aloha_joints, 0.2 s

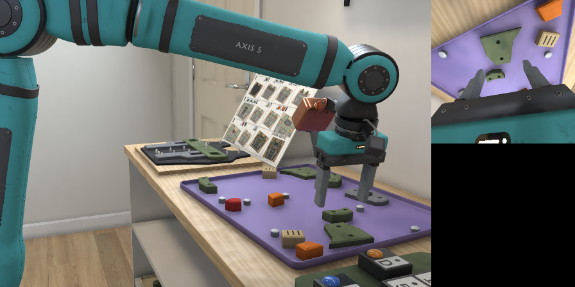R joints 5 6 98 10 79 -107, 702 -20 76, -4 18 -98, -99 -16 1, 77. Base. Camera 372 -739 333, 14 97 -21, 99 -14 0
[0.092, 0.101, 1.713, 0.182, 1.380, -1.865, 0.70, 0.000, 0.000, 0.000]

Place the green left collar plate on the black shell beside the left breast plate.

[0.113, 0.120, 1.730, 0.171, 1.339, -1.883, 0.70, 0.000, 0.000, 0.000]
